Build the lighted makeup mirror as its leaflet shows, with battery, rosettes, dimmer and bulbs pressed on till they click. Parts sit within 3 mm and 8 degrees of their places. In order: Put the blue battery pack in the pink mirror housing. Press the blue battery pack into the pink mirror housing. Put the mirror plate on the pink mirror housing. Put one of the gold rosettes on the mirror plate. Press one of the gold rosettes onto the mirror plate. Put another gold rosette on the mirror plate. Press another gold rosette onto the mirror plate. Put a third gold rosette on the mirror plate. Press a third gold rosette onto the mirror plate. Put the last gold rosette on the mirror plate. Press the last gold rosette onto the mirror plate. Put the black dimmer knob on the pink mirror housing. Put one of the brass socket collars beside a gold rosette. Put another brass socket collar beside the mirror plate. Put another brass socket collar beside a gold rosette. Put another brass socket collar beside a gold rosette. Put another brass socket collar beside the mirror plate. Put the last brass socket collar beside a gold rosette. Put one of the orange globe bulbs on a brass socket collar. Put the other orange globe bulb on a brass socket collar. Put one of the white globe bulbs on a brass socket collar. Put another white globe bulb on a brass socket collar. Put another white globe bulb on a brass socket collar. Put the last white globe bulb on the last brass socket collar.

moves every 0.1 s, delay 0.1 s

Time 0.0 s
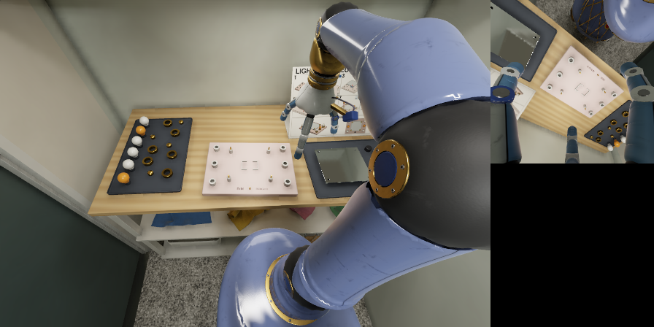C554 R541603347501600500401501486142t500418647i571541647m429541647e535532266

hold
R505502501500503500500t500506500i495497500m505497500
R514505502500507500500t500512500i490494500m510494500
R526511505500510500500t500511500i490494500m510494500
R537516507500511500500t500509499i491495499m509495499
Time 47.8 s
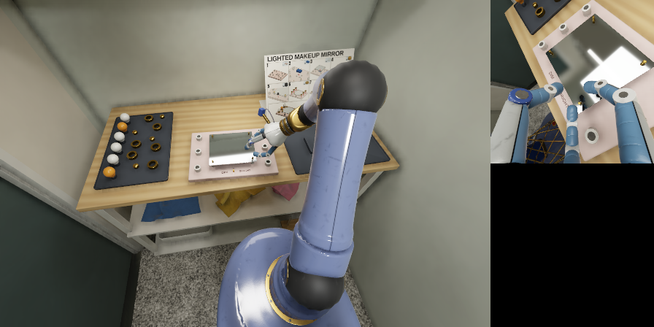C554 R507652377430571504562558553035t500478646i523513646m476514646e540551316

R499498501513481492500t500504498i492495497m508495497
R499498500513482492500t500498500i498499500m502499500
R499498500513483491500t500501500i498499500m502499500
R499498500513485491500t500496502i503502502m498501502
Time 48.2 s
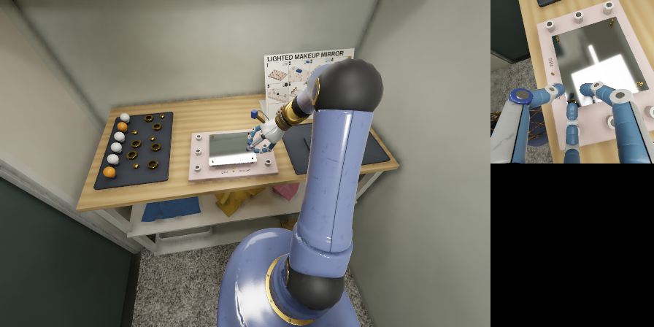C554 R507652377438579500549539578028t500478645i519511645m480512645e538550315

R499498499512487491500i502501501
R499497499511489491500
R499498500511490491500
R499499500510491491500
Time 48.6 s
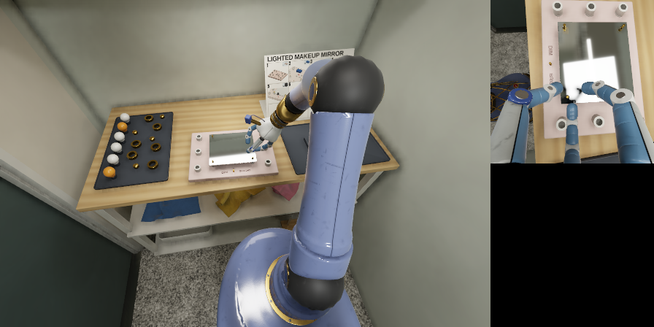C554 R507651377449586504537518591033t500476647i521512646m479512646e535547311

R499500499509491490500
R499500499508492490500
R499501499506493490500
R499500500506493489500
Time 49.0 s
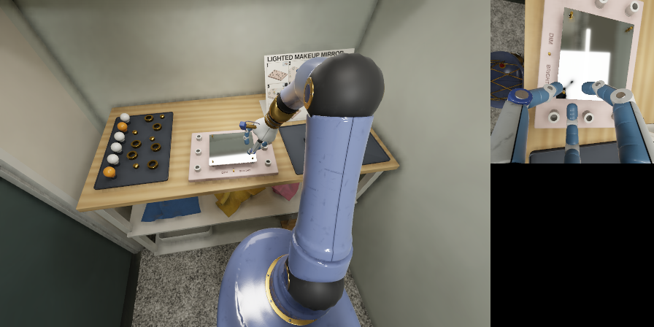C554 R507652377461591509526501597033t500476647i521512646m479512646e532545307

R499500500505493489500
R499501499503493490500
R499501500502493490500
R499501500502493490500
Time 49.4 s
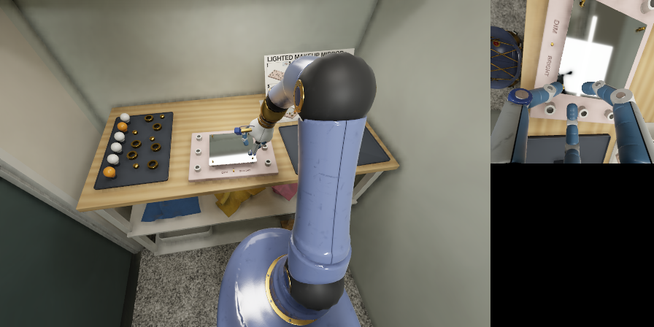C554 R507652377474596511515492599033t500476647i521512646m479512646e528543304

R499501500501492491500
R499501500500491492500
R499501500499491492500
R500501500498490492500
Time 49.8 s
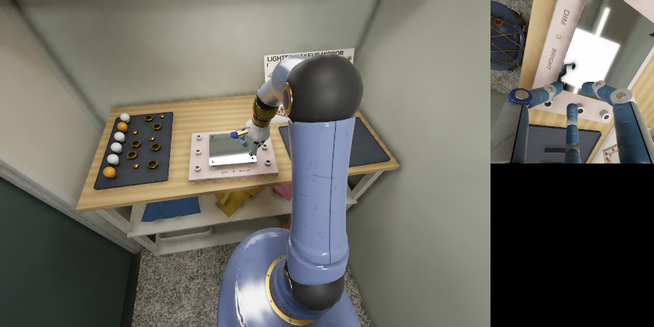C554 R507653377485598510501490600033t500476647i521512646m479512646e524544304

R500501500498489493500
R499501500498489494500
R499501500497489494500
R499501500497489495500
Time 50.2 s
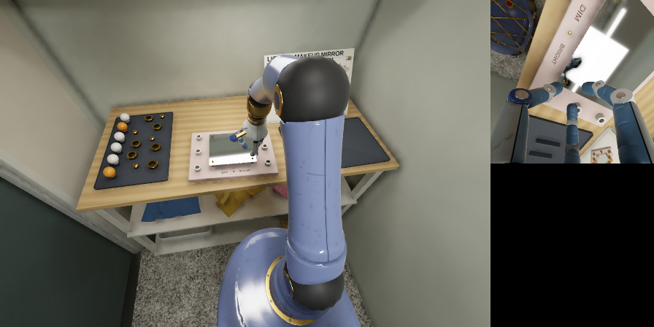C554 R507653377493600505485494599033t500476647i521512646m479512646e521545306

R500501501497489495500
R500501500497489496500
hold
R500500500500498499500
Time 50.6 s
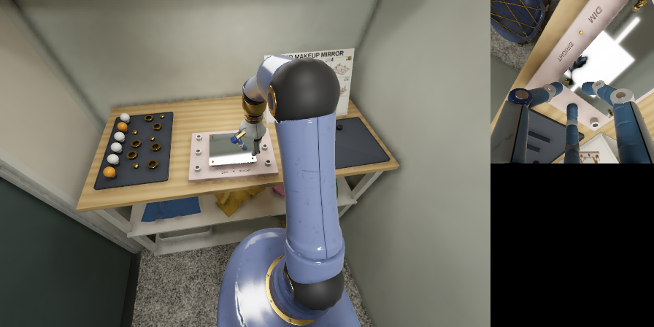C554 R507653377499600500469500595033t500476647i521512646m479512646e520547309

hold
hold
hold
B501504500
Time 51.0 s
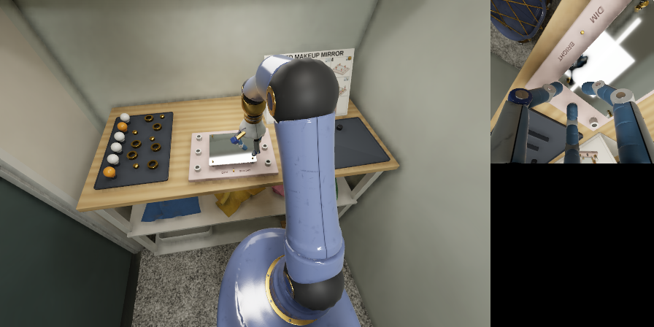C554 R507653377500600500469500595033t500476647i521512646m479512646e519547309

B504512500
B509521500
B513529499
B515536499
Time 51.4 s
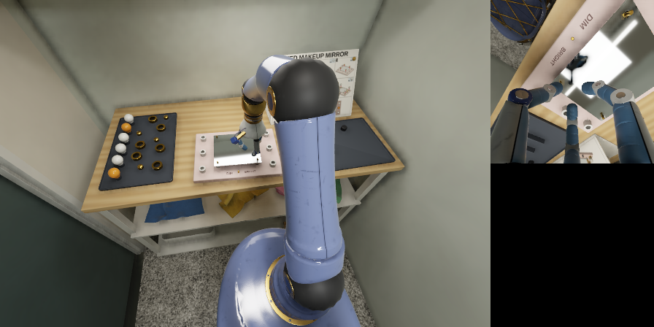C554 R507653377500600501469499595033t500476647i521512646m479512646e521547308

B518544499
B521550499
B524556499
B525559499
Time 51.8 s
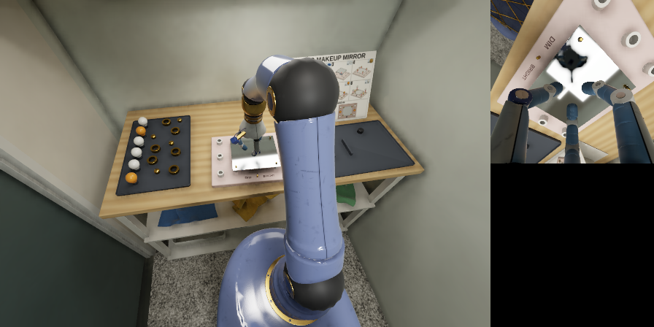C554 R507653377500600500469499595033t500476647i521512646m479512646e522547308

B527563499
B527566499
B527566499
B528566499
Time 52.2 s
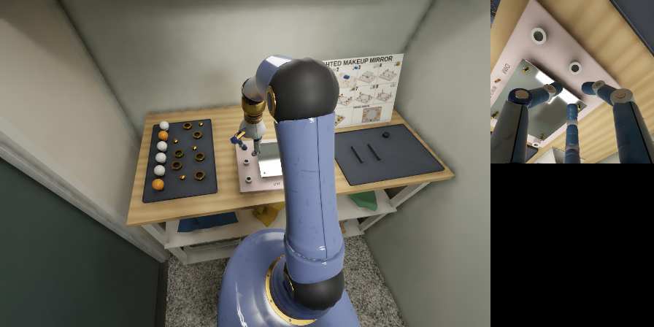C554 R507653377500600500469500595033t500476647i521512646m479512646e523547308

B527563499
B526560499
B524556499
B522552499
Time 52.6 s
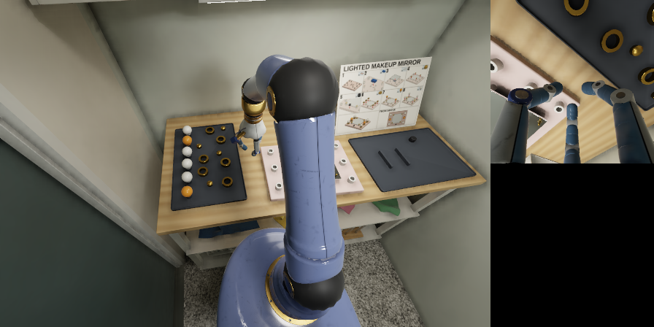C554 R507653377500600500469500595033t500476647i521512646m479512646e523547308

B519546499
B516538500
B513531500
B509522499
